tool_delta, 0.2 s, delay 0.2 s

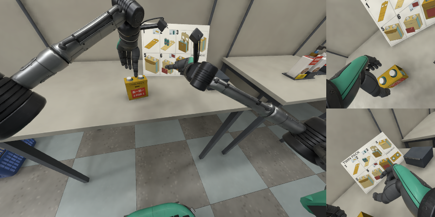R 53 209 478, -69 36 63, 68 1 73, 33, tips 15 14 125, 15 80 126, 6 43 74, -10 40 66, -21 39 60. L -117 231 456, -4 99 -12, 35 -10 -93, 75, tips 15 -2 124, 21 -92 126, 4 -91 125, -12 -93 122, -27 -91 108. Base. Head -12 32. Camera 375, 3 72 70, 100 -5 0

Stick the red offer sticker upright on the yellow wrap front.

R507548454500500500528t500479500i500519500m500500499r500500500l500500500 L444531449500500500521t500514498i500486498m500485500r500486500l500489496 B500500500
